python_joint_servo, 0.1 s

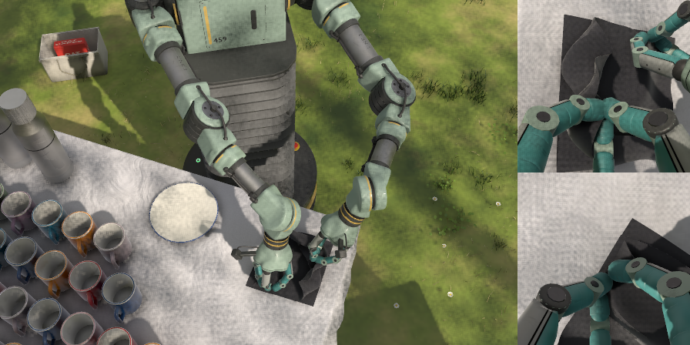R joints 79 -13 -118 24 -115 74 55, 693 -16 16, 33 -20 -92, -80 46 -39, 7, tips 0 0 146, 16 4 146, -17 5 145. L joints 68 27 -70 62 -110 75 -74, 657 113 67, 19 -52 -84, 12 -83 54, 0, tips 0 5 147, 5 -3 143, -10 -6 146. Torso joints 297. Camera 1193 -53 1278, -56 4 -83, 15 99 -5
right.servo_j([1.384, -0.234, -2.054, 0.419, -2.012, 1.297, 0.965])
right.gripper.move(0.007)
right.move_thumb(0.000, 0.000, 0.146)
right.move_index(0.016, 0.004, 0.146)
right.move_middle(-0.017, 0.005, 0.145)
left.servo_j([1.192, 0.468, -1.227, 1.080, -1.924, 1.304, -1.297])
left.gripper.move(0.000)
left.move_thumb(0.000, 0.005, 0.147)
left.move_index(0.005, -0.003, 0.143)
left.move_middle(-0.010, -0.006, 0.146)
torso.move(0.297)

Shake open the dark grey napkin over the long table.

right.servo_j([1.431, -0.193, -2.062, 0.551, -2.022, 1.319, 1.034])
right.gripper.move(0.001)
right.move_thumb(0.000, 0.019, 0.133)
right.move_index(-0.012, -0.007, 0.129)
right.move_middle(0.008, -0.005, 0.130)
left.servo_j([1.192, 0.469, -1.227, 1.083, -1.925, 1.304, -1.295])
left.gripper.move(0.032)
left.move_thumb(0.000, -0.023, 0.126)
left.move_index(-0.020, 0.011, 0.121)
left.move_middle(0.023, 0.013, 0.117)
